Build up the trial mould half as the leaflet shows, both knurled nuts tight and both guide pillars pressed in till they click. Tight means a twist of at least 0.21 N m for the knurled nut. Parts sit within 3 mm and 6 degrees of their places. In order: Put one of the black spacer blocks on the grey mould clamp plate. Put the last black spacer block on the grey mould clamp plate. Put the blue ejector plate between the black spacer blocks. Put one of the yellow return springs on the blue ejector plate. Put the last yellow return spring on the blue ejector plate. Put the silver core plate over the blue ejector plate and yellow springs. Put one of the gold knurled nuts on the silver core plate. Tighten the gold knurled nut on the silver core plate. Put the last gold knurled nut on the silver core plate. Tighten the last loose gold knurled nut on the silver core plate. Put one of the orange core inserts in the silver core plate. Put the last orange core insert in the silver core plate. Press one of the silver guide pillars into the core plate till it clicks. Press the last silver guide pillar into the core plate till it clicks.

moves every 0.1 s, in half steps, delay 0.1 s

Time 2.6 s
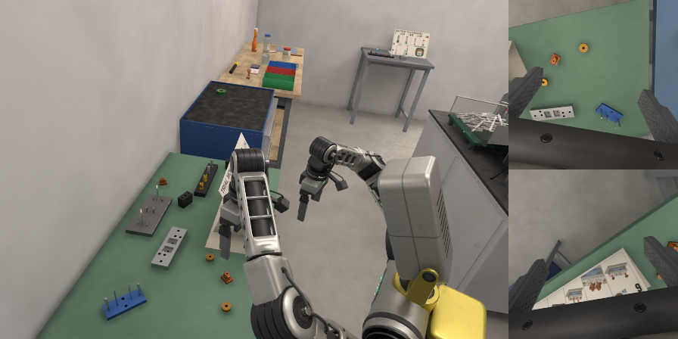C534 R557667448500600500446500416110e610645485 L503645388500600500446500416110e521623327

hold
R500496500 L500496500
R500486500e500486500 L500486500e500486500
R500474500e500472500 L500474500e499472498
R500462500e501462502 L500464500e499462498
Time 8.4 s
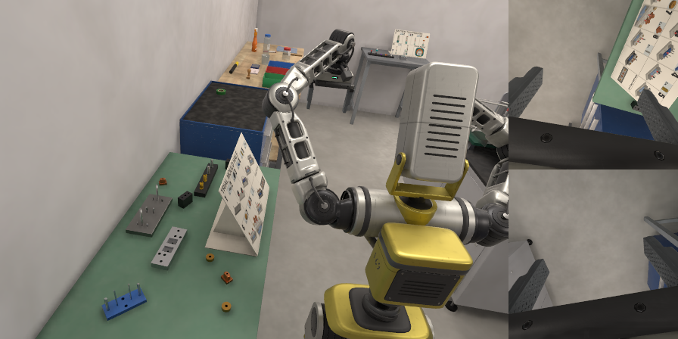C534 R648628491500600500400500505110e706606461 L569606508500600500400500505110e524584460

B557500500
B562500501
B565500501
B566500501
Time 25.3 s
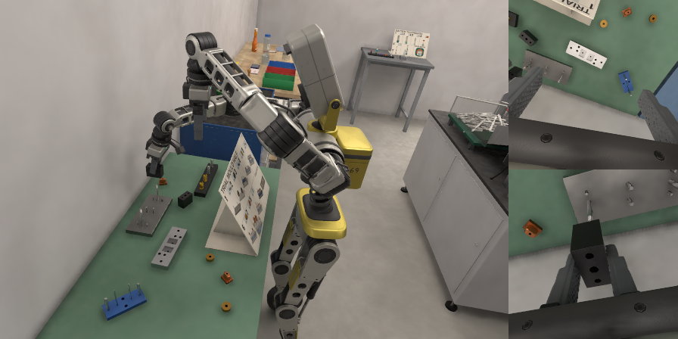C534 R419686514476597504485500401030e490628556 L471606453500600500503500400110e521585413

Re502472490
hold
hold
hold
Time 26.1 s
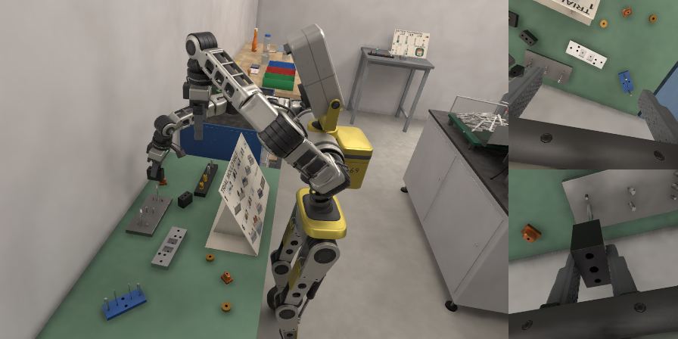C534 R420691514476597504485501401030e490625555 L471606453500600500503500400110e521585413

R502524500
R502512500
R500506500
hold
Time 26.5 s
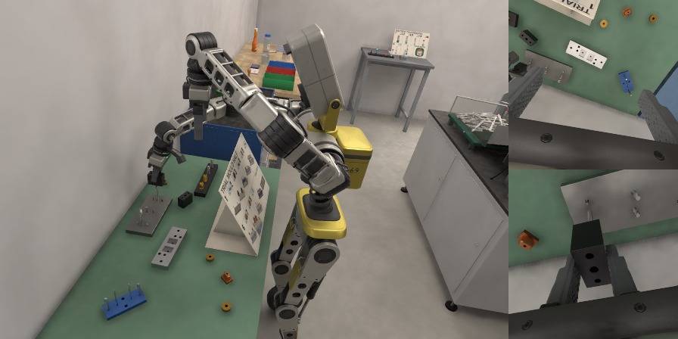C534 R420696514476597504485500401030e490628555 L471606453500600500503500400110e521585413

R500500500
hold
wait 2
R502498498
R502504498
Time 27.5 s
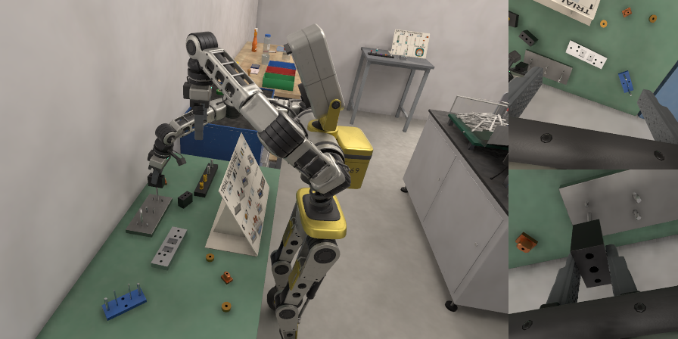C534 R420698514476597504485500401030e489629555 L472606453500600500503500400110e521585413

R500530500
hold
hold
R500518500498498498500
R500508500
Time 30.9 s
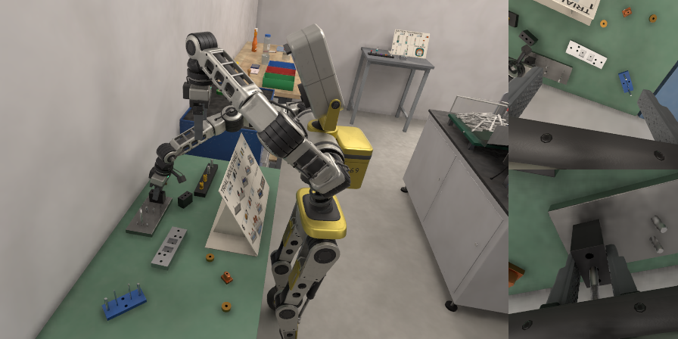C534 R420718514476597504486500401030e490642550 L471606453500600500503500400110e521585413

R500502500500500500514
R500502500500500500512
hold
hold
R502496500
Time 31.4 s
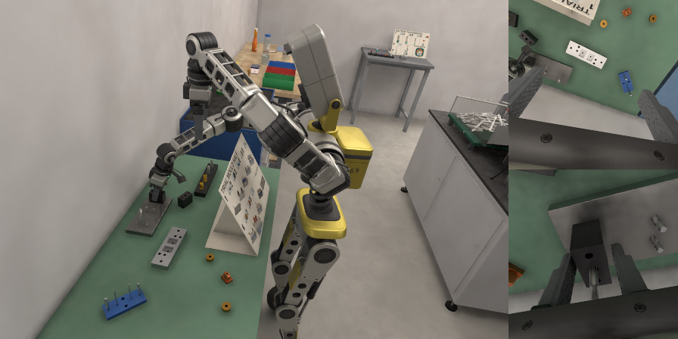C534 R420718514476597504485500401042e490642550 L472606453500600500503500400110e521585413

R502474500
R500450500e496460510
R500428500
R502416500
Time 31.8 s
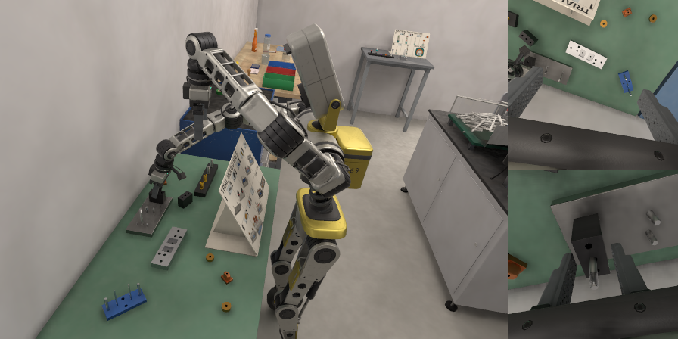C534 R420712514476597504486500401042e490638552 L472606453500600500503500400110e521585412

R508408498
R520408497500498498505
R544416490500490494500
R569428483500480492497
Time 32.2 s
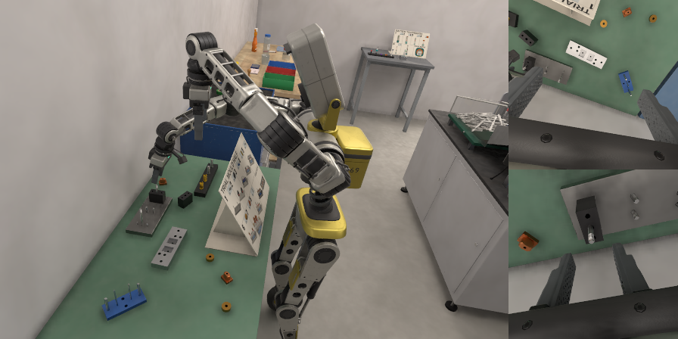C534 R422693513476597504486500401046e490625556 L472606453500600500503500400110e521585412

R583440479500476490500
R591450475498476490500
R591454475500476488500
R591454477500476488500e515460519
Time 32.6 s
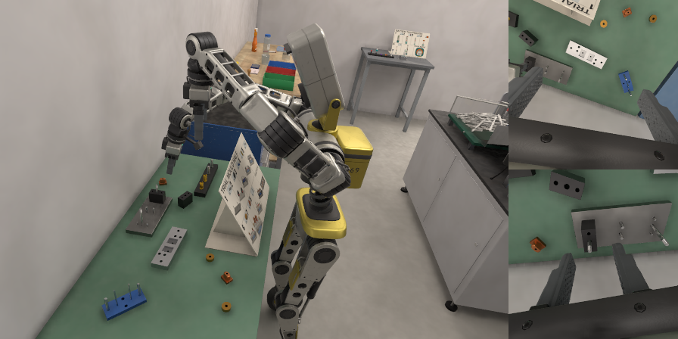C534 R439679509481598500502500400043e493614565 L472606453500600500503500400110e521585412

R591456477500476488500
R591456477502476490500
R589454479502476490500
R589454481502476488500
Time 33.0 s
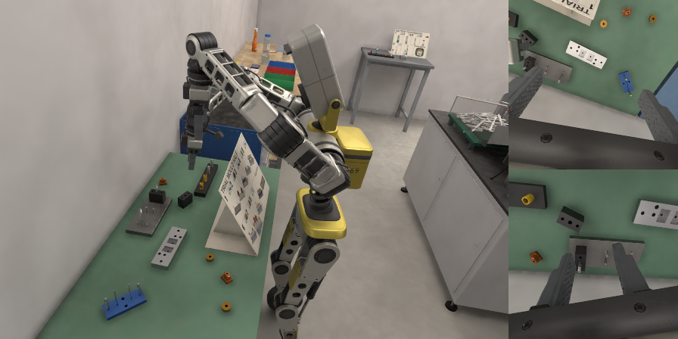C534 R458669504489599498520500402043e496606569 L472606453500600500503500400110e521585413

R589456481502476488500
R587458479504478490500e512470492
R575464481504480492500e512472488
R561472484502484492500
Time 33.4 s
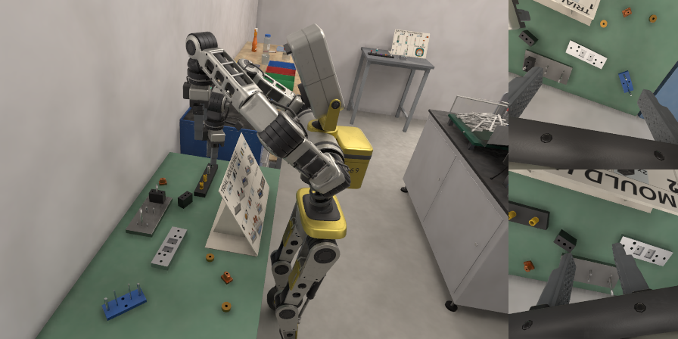C534 R477659500496600499537501407043e499600570 L472606453500600500503500400110e521585413

R538482491500490494500
R518490495
R506498498500498498500
R502500500
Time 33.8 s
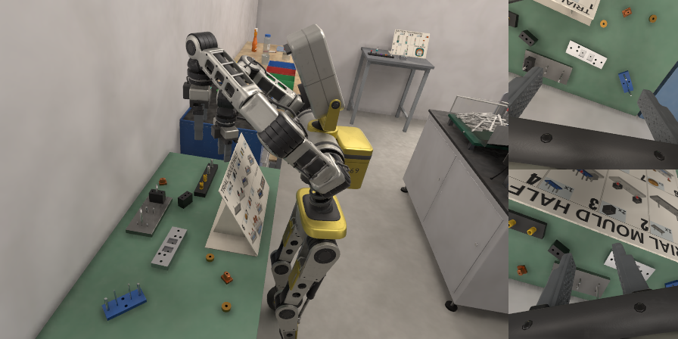C534 R486655497499600500544500410043e500597568 L472606453500600500503500400110e521585413

hold
R500500500
hold
hold
R500502498
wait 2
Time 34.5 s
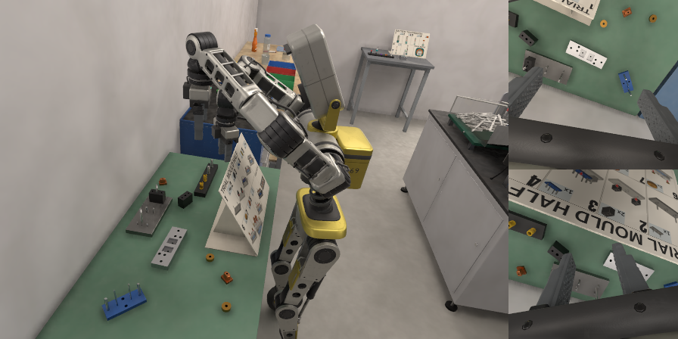C534 R487655497500600500545500411043e500597568 L472606453500600500503500400110e521585413

hold
B500500497
B498500488
B497500475
B495500461
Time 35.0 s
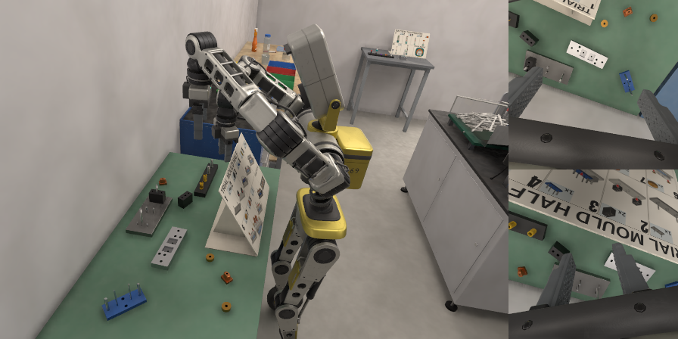C534 R487655498500600500544500410043e501597569 L471606455500600500502500400110e520585413

L500500504 B494500449
R500500502 B493500440
B492501433
R500500502 B491501428
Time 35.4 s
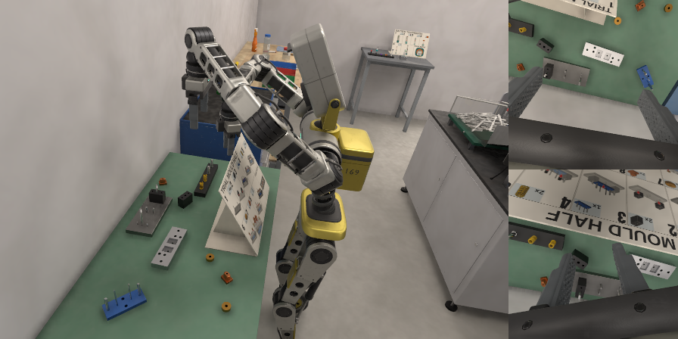C534 R490655512500600500530500405043e514597580 L468606471500600500487500401110e510585423

L500498500 B491501426
L500498502 B491500426
B491500428
B492501434
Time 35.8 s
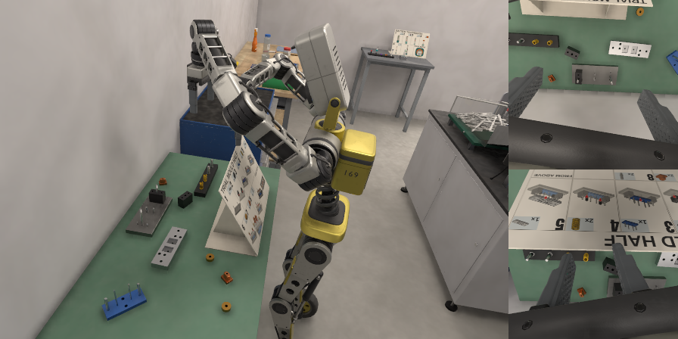C534 R498655531500600500508500400043e537597592 L468606496500600500466500406110e499585440

B493501442
L498502496 B494500451
B496500462
R500500500 L500500500 B497500475
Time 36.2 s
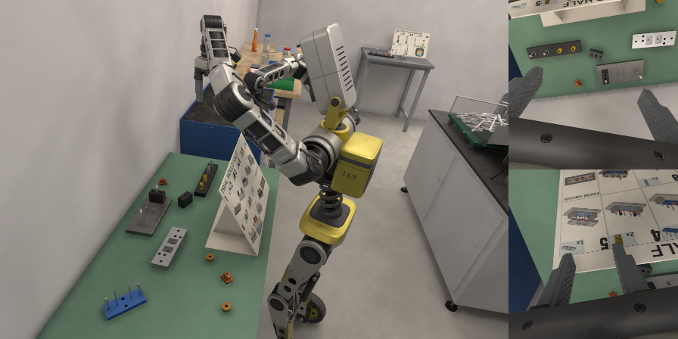C534 R508655544500600500490500400043e557597597 L472606515500600500449500414110e492585455

L498500497 B499500489
R498500497
hold
L500500500
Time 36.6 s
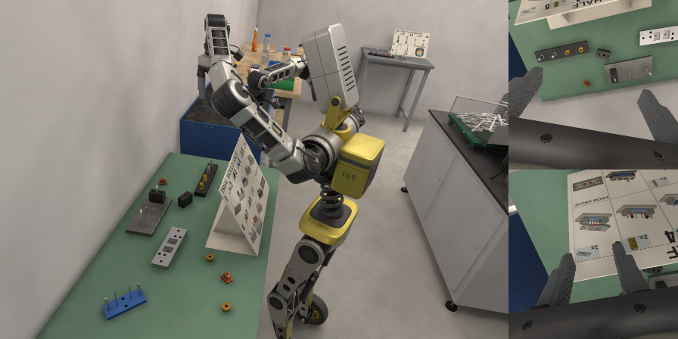C534 R511655547500600500486500401043e562597598 L473606520500600500445500416110e491585458

hold
hold
hold
L494520499500492500460e499500491
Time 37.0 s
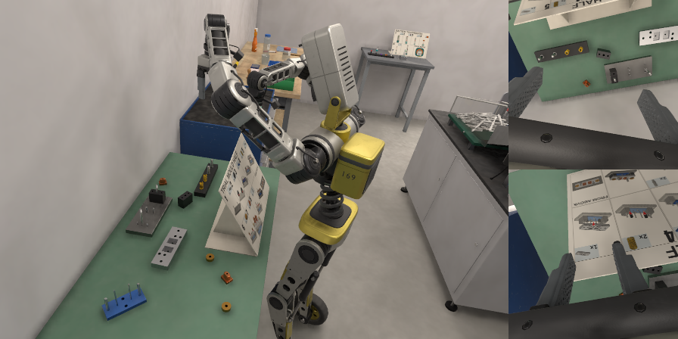C534 R511655547500600500486500401043e562597598 L474606520500600500445500416110e491585458

L490544499500482500460e495508482
L484570498500472500460e485520476
L480588499500464500486e478528474
L475598497500460500500e478532476
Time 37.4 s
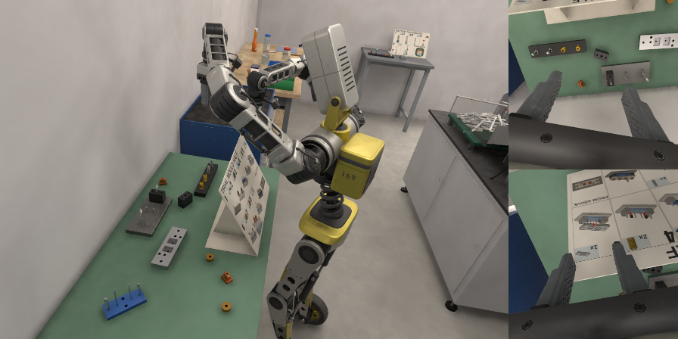C534 R511655547500600500486500401043e562597598 L472615520500600500456500410065e489587455

L472600497500458500500e480532480
L473598498500456500500e480532484
L476596499502456499500e482530487
L477596498500456500500
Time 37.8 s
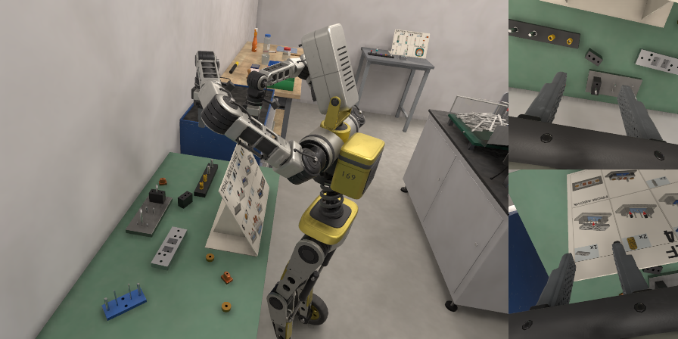C534 R511655547500600500486500401043e562597598 L466636519500600500486500401060e484594451

L479598497500458500500
L478598500501458502500
L478596500501456502500
L480598499500456500500e487526506
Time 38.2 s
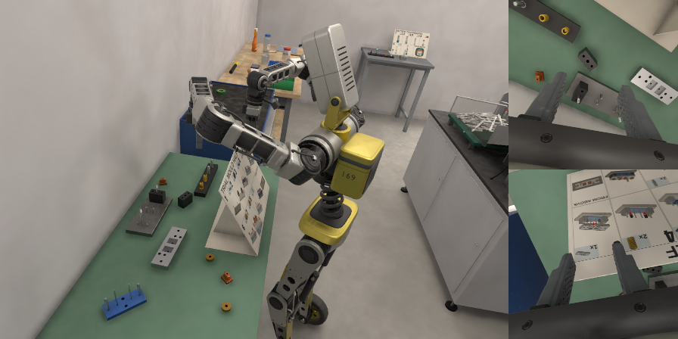C534 R511655547500600500486500401043e562597598 L461658519500600500519500402060e481601450

L479602497500458500500
L478602495500458500500
L477602494500456500500
L475600497501456502500
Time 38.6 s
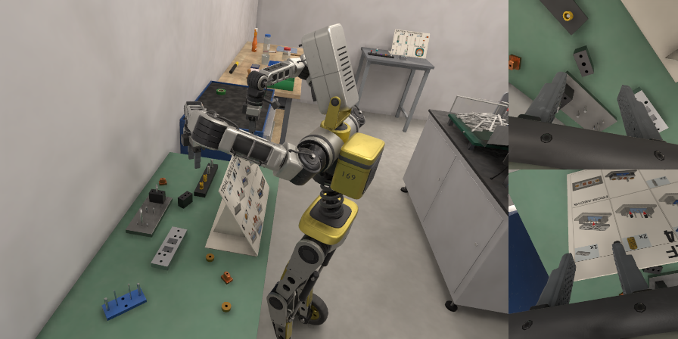C534 R511655547500600500486500401043e562597598 L456680518500600499550499413060e477608452

L474598500501458502500e483558514
L476596499501460502500e484564512
L477592498500462500500
L483570499500470500500
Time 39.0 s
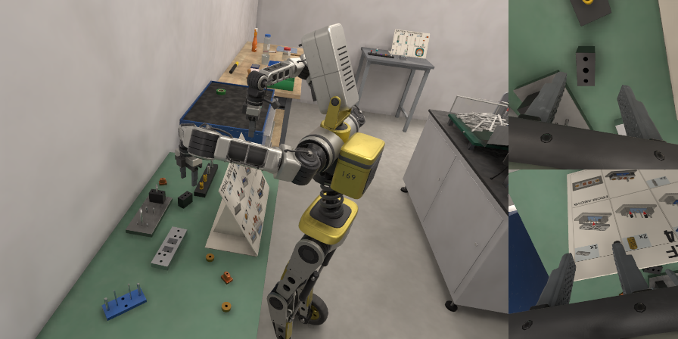C534 R511655547500600500486500401043e562597598 L451702518500600499575500434060e474620455

L488546500501480502500
L493526500501488502500
L496516498500494500500
L499506498500498500500
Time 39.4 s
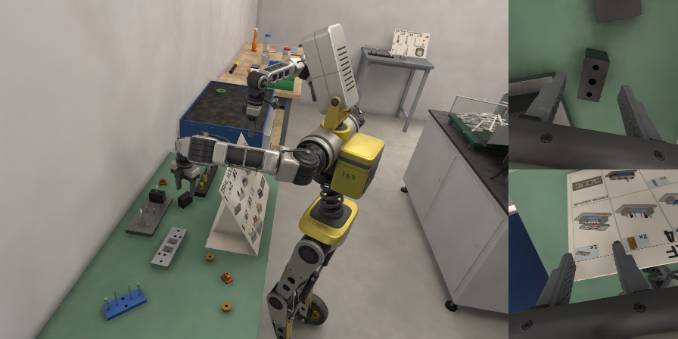C534 R511655547500600500486500401043e562597598 L448713518500600499585500447060e473626458

hold
hold
L500500500
L500504500
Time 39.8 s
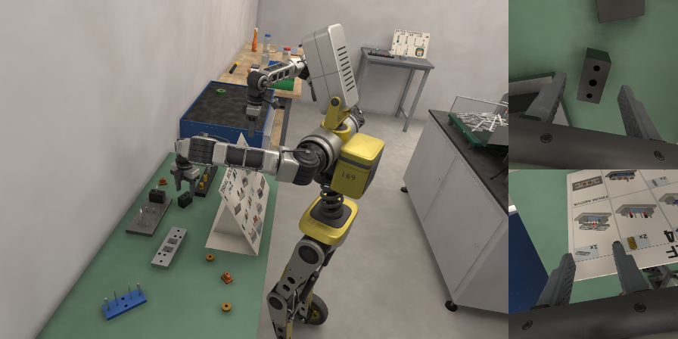C534 R511655547500600500486500401043e562597598 L448714518500600499586500448060e473627458

L500522500
L500538500
L500540500
L500532500
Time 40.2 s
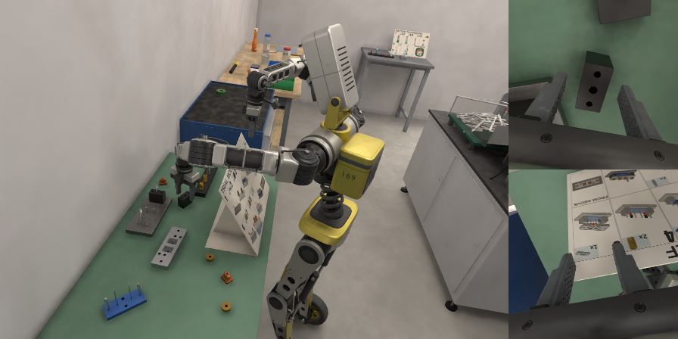C534 R511655547500600500486500401043e562597598 L448719517500600499586500448060e473629459

L498518501
hold
hold
L500498500500500500460
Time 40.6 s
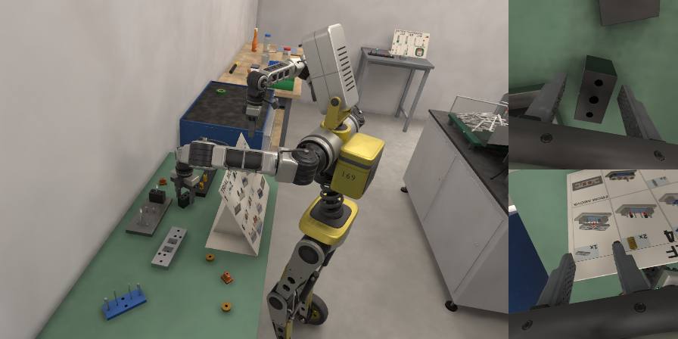C534 R511655547500600500486500401043e562597598 L448723518500600499585500448060e473632460

L499500498500500500460
L500500500500500500460
L500500500500500500490
L500500500500500500490
L500500500500500500490
hold
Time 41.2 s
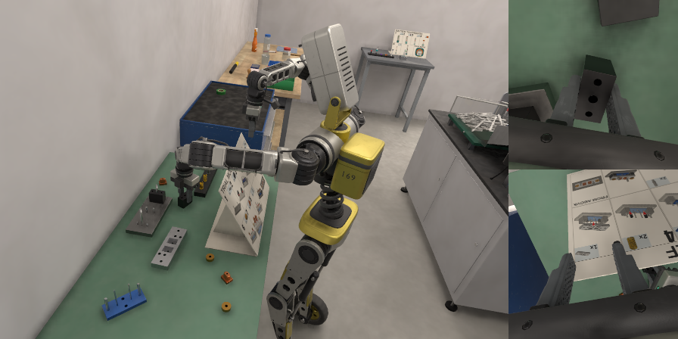C534 R511655547500600500486500401043e562597598 L448723518500600500586500448030e473632460

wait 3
L500476500
L502452499
L500436500
L502438499
